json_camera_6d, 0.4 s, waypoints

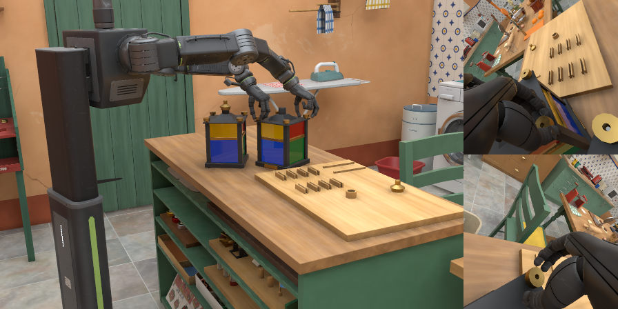R 276 -149 1953, 3 96 26, 98 3 -21, 35, tips 12 15 104, 20 63 105, 5 64 105, -9 34 56, -18 33 50. L 99 -140 1942, 3 96 26, -78 -14 60, 15, tips 19 -26 104, 19 -52 104, 5 -55 105, -9 -35 48, -18 -35 43. Base. Camera 572, -3 -96 -26
{"right": {"position": [0.276, -0.149, 1.953], "rotation": [0.207, -0.262, 0.943, 0.978, 0.026, -0.207], "gripper": 0.035, "thumb": [0.012, 0.015, 0.104], "index": [0.020, 0.063, 0.105], "middle": [0.005, 0.064, 0.105], "ring": [-0.009, 0.034, 0.056], "little": [-0.018, 0.033, 0.050]}, "left": {"position": [0.099, -0.140, 1.942], "rotation": [-0.620, 0.225, -0.752, -0.784, -0.141, 0.604], "gripper": 0.015, "thumb": [0.019, -0.026, 0.104], "index": [0.019, -0.052, 0.104], "middle": [0.005, -0.055, 0.105], "ring": [-0.009, -0.035, 0.048], "little": [-0.018, -0.035, 0.043]}, "base": [0.000, 0.000, 0.000]}

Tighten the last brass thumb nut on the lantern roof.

{"right": {"position": [0.277, -0.148, 1.954], "rotation": [0.206, -0.260, 0.943, 0.978, 0.027, -0.206], "gripper": 0.035, "thumb": [0.012, 0.015, 0.104], "index": [0.020, 0.063, 0.105], "middle": [0.005, 0.063, 0.105], "ring": [-0.008, 0.035, 0.055], "little": [-0.017, 0.033, 0.050]}, "left": {"position": [0.101, -0.140, 1.944], "rotation": [-0.620, 0.223, -0.752, -0.784, -0.139, 0.605], "gripper": 0.018, "thumb": [0.018, -0.024, 0.104], "index": [0.020, -0.054, 0.104], "middle": [0.005, -0.057, 0.105], "ring": [-0.009, -0.035, 0.048], "little": [-0.018, -0.035, 0.043]}, "base": [0.000, 0.000, 0.000]}
